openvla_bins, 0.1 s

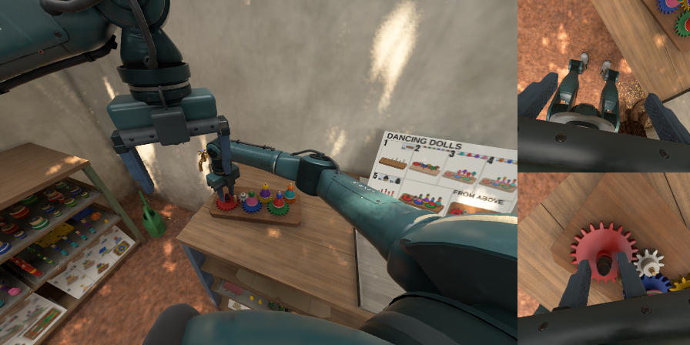R -124 88 666, 0 78 62, 69 -44 57, 34. L -112 3 279, 0 78 62, 92 -24 30, 110. Base. Camera 552, 0 -78 -62

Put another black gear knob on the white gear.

129 126 127 128 128 128 79 128 128 128 128 128 128 255 128 128 128
